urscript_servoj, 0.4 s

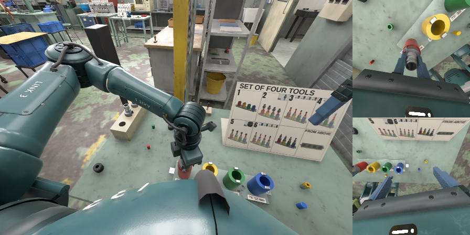R joints 113 68 -90 110 -74 108 -151, 389 -326 1100, 0 0 -100, 26 -97 0, 110. L joints 96 19 -106 122 -92 75 -138, 302 26 902, -1 0 -100, -87 -50 0, 27. Torso joints 385. Base. Head 12 46. Camera 108 16 1314, 68 14 -72, 21 -98 0
servoj([1.9766, 1.1923, -1.5647, 1.9185, -1.2885, 1.8771, -2.6295]) # right
rq_move(0) # right
servoj([1.6772, 0.3370, -1.8440, 2.1376, -1.6065, 1.3172, -2.4033]) # left
rq_move(192) # left
set_torso([0.385])
set_base([0.000, 0.000, 0.0000])
set_head([0.2080, 0.8010])

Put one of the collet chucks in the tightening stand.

servoj([1.6767, 0.3357, -1.8438, 2.1386, -1.6037, 1.3212, -2.4014]) # left
rq_move(157) # left
set_head([0.2064, 0.7995])
